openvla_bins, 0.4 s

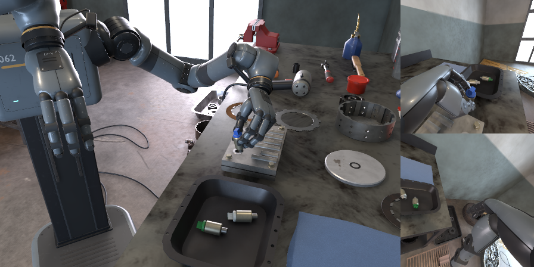R -216 -10 591, 0 85 53, 43 47 -77, 96, tips 17 -13 122, 29 106 124, 6 107 125, -18 107 121. L 98 13 833, -49 86 11, -40 -34 85, 17, tips 17 -29 123, 25 -63 124, 6 -62 124, -13 -42 57. Camera 556, 0 -85 -53

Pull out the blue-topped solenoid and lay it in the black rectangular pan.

128 128 128 128 128 128 255 128 128 128 128 128 128 128 128 128 128 128 128 122 150 88 125 178 97 4 128 128 128 128 128 128 128 128 128 128 128 128
